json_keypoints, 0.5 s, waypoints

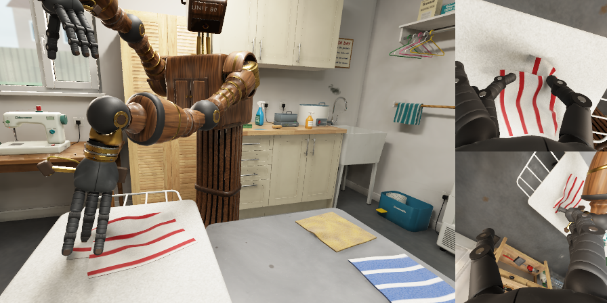R 676 15 1309, 0 0 -100, 0 100 0, 126, tips 0 -75 145, 23 74 147, 0 74 147, -23 74 147. L 791 214 945, 21 -14 -97, -58 -82 -1, 52, tips 0 36 145, 23 -103 129, 0 -34 146, -23 -98 133. Camera 1037 669 1220, -86 -45 -24, -47 88 3
{"right": {"points": [676.0, 14.6, 1429.4, 675.9, -58.5, 1309.5, 675.9, 87.6, 1309.4], "thumb": [0.0, -75.3, 145.1], "index": [23.0, 73.6, 146.7], "middle": [0.0, 73.6, 146.7], "ring": [-23.0, 73.6, 146.7]}, "left": {"points": [765.6, 230.9, 1061.0, 770.6, 184.6, 944.7, 812.0, 243.3, 945.3], "thumb": [0.0, 36.0, 144.9], "index": [23.0, -102.7, 128.8], "middle": [0.0, -33.6, 146.4], "ring": [-23.0, -98.1, 133.1]}}

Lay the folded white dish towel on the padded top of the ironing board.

{"right": {"points": [675.8, 14.6, 1429.3, 675.7, -58.5, 1309.3, 675.6, 87.6, 1309.3]}, "left": {"points": [771.0, 215.4, 1069.4, 784.9, 173.7, 954.4, 816.1, 218.4, 954.9], "thumb": [0.0, 27.0, 144.9], "index": [23.0, -102.7, 128.9], "middle": [0.0, -24.2, 146.5], "ring": [-23.0, -102.0, 129.2]}}
